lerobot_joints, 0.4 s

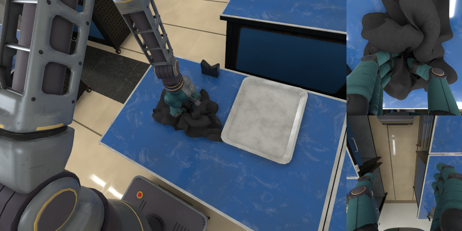R joints -38 51 -18 80 -5 59 -62, 713 116 348, 0 0 -100, 0 100 0, 202, tips 0 -119 232, 37 116 235, 0 116 235, -37 116 235. L joints 99 35 6 122 17 -1 -34, 0 711 13, 2 8 -100, -20 -98 -8, 15, tips 0 20 229, 37 -18 232, 0 -23 234, -37 -24 234. Torso joints 236. Camera 338 351 867, -39 30 -87, 85 48 -22
{"right_j1.pos": -37.5, "right_j2.pos": 51.2, "right_j3.pos": -18.1, "right_j4.pos": 80.1, "right_j5.pos": -4.8, "right_j6.pos": 58.9, "right_j7.pos": -62.3, "right_grip.pos": 100, "right_thumb_x.pos": 0.0, "right_thumb_y.pos": -119.0, "right_thumb_z.pos": 232.1, "right_index_x.pos": 36.8, "right_index_y.pos": 116.3, "right_index_z.pos": 234.7, "right_middle_x.pos": 0.0, "right_middle_y.pos": 116.3, "right_middle_z.pos": 234.7, "right_ring_x.pos": -36.8, "right_ring_y.pos": 116.3, "right_ring_z.pos": 234.7, "left_j1.pos": 99.1, "left_j2.pos": 34.8, "left_j3.pos": 5.9, "left_j4.pos": 121.7, "left_j5.pos": 16.7, "left_j6.pos": -0.8, "left_j7.pos": -33.5, "left_grip.pos": 8, "left_thumb_x.pos": 0.0, "left_thumb_y.pos": 20.2, "left_thumb_z.pos": 228.6, "left_index_x.pos": 36.8, "left_index_y.pos": -18.3, "left_index_z.pos": 232.1, "left_middle_x.pos": 0.0, "left_middle_y.pos": -23.3, "left_middle_z.pos": 234.1, "left_ring_x.pos": -36.8, "left_ring_y.pos": -24.4, "left_ring_z.pos": 234.0, "t1.pos": 236.1}

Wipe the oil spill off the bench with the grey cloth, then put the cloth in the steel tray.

{"right_j1.pos": -37.6, "right_j2.pos": 51.1, "right_j3.pos": -18.1, "right_j4.pos": 80.1, "right_j5.pos": -4.8, "right_j6.pos": 58.9, "right_j7.pos": -62.3, "right_grip.pos": 100, "right_thumb_x.pos": 0.0, "right_thumb_y.pos": -119.0, "right_thumb_z.pos": 232.1, "right_index_x.pos": 36.8, "right_index_y.pos": 116.3, "right_index_z.pos": 234.7, "right_middle_x.pos": 0.0, "right_middle_y.pos": 116.3, "right_middle_z.pos": 234.7, "right_ring_x.pos": -36.8, "right_ring_y.pos": 116.3, "right_ring_z.pos": 234.7, "left_j1.pos": 100.7, "left_j2.pos": 34.8, "left_j3.pos": 7.2, "left_j4.pos": 124.2, "left_j5.pos": 16.5, "left_j6.pos": -2.7, "left_j7.pos": -33.2, "left_grip.pos": 0, "left_thumb_x.pos": 0.0, "left_thumb_y.pos": 5.5, "left_thumb_z.pos": 222.7, "left_index_x.pos": 36.9, "left_index_y.pos": -13.0, "left_index_z.pos": 230.4, "left_middle_x.pos": 0.0, "left_middle_y.pos": -12.5, "left_middle_z.pos": 230.8, "left_ring_x.pos": -36.9, "left_ring_y.pos": -13.1, "left_ring_z.pos": 230.2, "t1.pos": 235.9}
